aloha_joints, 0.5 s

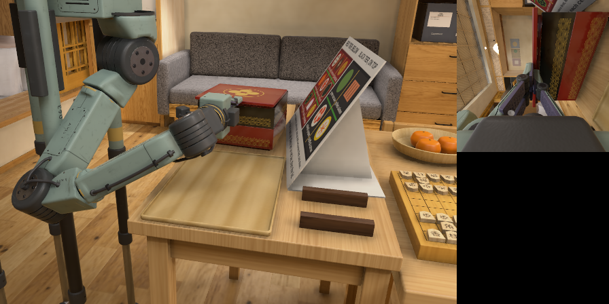R joints 119 45 -89 136 139 -80 31, 475 13 888, 8 100 0, 0 0 -100, 0. Torso joints 558. Base. Camera 660 -908 1133, -19 91 -37, 98 21 2
[2.075, 0.790, -1.561, 2.369, 2.433, -1.399, 0.546, 0.00, 0.558, 0.000, 0.000, 0.000]

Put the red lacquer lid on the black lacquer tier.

[2.068, 0.779, -1.584, 2.400, 2.402, -1.364, 0.561, 0.00, 0.558, 0.000, 0.000, 0.000]
